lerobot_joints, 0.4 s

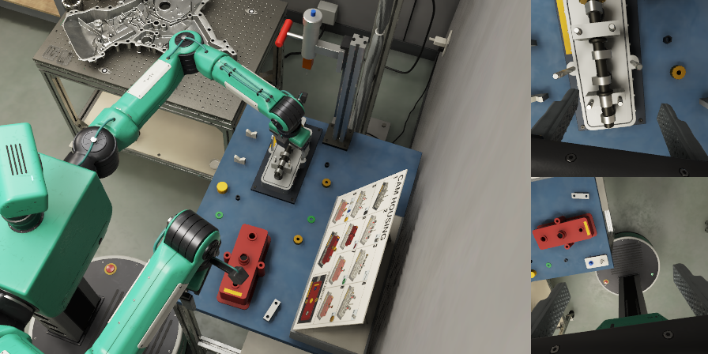R joints 126 15 -79 77 -57 115 -107, 501 -18 524, 0 0 -100, 0 -100 0, 110. L joints 82 81 -74 105 80 -99 96, 511 547 169, 5 17 -98, 96 -28 0, 84. Torso joints 626. Base. Camera 747 -351 1672, -16 45 -88, 94 34 1
{"right_j1.pos": 126.1, "right_j2.pos": 14.8, "right_j3.pos": -79.3, "right_j4.pos": 77.3, "right_j5.pos": -57.5, "right_j6.pos": 114.6, "right_j7.pos": -106.8, "right_grip.pos": 100, "left_j1.pos": 81.6, "left_j2.pos": 80.6, "left_j3.pos": -74.4, "left_j4.pos": 104.9, "left_j5.pos": 80.2, "left_j6.pos": -98.6, "left_j7.pos": 96.4, "left_grip.pos": 76, "t1.pos": 625.6, "forward.pos": 0.0, "left.pos": 0.0, "turn_left.pos": 0.0}

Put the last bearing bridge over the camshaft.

{"right_j1.pos": 126.2, "right_j2.pos": 14.7, "right_j3.pos": -79.2, "right_j4.pos": 77.0, "right_j5.pos": -57.4, "right_j6.pos": 114.8, "right_j7.pos": -106.9, "right_grip.pos": 100, "left_j1.pos": 84.1, "left_j2.pos": 72.1, "left_j3.pos": -78.0, "left_j4.pos": 109.4, "left_j5.pos": 82.8, "left_j6.pos": -96.6, "left_j7.pos": 89.5, "left_grip.pos": 76, "t1.pos": 623.9, "forward.pos": 0.0, "left.pos": 0.0, "turn_left.pos": 0.0}
